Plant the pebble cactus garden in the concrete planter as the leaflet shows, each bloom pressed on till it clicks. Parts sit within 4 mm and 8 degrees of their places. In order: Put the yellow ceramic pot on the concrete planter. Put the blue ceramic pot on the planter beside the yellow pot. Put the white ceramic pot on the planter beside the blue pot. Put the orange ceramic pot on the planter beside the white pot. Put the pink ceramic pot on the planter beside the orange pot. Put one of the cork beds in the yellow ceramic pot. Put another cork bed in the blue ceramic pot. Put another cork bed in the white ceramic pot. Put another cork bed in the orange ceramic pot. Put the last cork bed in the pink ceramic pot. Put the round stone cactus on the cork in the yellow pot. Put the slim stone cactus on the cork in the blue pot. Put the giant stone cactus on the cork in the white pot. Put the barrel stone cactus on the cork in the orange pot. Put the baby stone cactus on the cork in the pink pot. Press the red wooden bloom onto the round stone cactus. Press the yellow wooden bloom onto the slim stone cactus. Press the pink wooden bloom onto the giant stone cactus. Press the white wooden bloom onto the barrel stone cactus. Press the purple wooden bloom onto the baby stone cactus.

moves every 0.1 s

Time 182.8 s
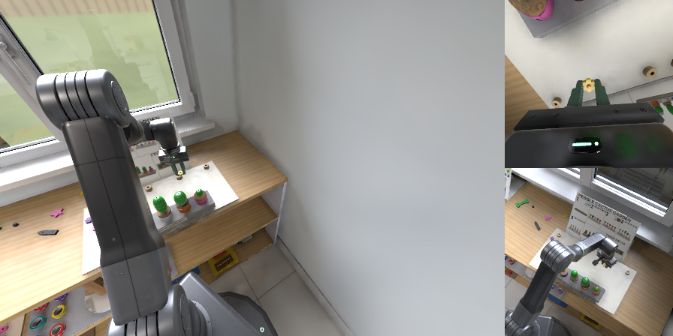C543 R414652402500600501403500474021e424537332

R484472454499505500500
R484474452499505500500
R485475451500506500500
R484475451500506500500
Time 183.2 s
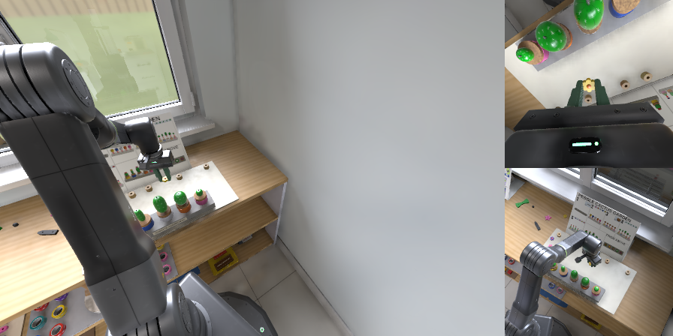C543 R407641381500600501402500482021e424525314

R484475451499505500500
R484477451499505500500
R484481450499505500500
R484486452499505500500
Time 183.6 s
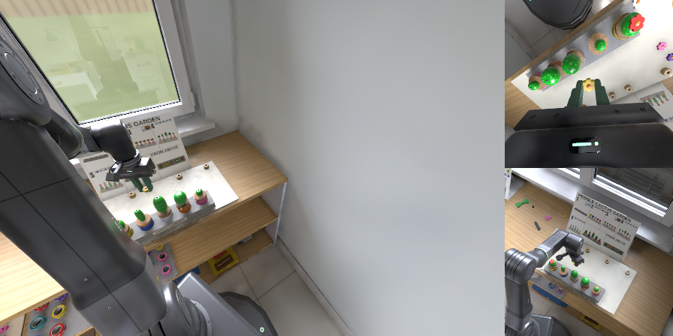C543 R400632360501600500401501490021e427516295

R485493455500505501500
R488505464500504501500
R492514475499503500500
R495516487499502500500
